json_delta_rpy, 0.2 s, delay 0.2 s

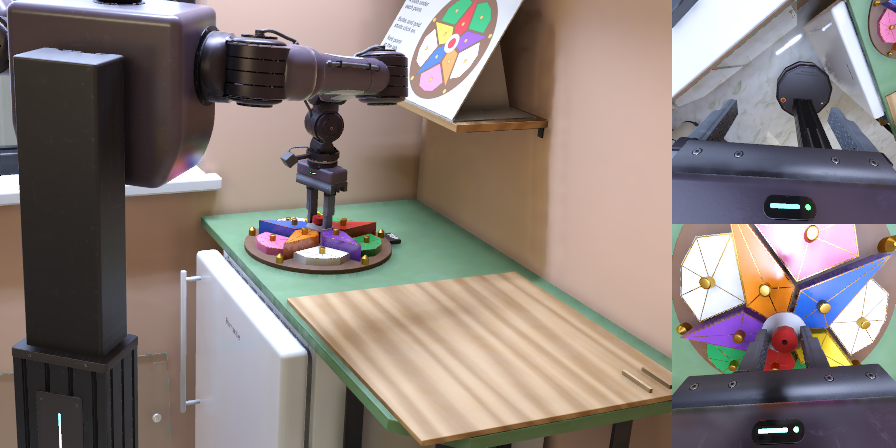R 561 -203 66, 0 0 -100, 53 85 0, 38. L 358 217 415, 0 0 -100, 0 -100 0, 110. Base. Camera -1447 -763 755, 92 24 -32, 27 -96 5

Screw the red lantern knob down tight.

{"right": {"position": {"x": -0.2, "y": 0.3, "z": 0.1}, "rotation": {"roll": 0.0, "pitch": 0.0, "yaw": 17.4}}}
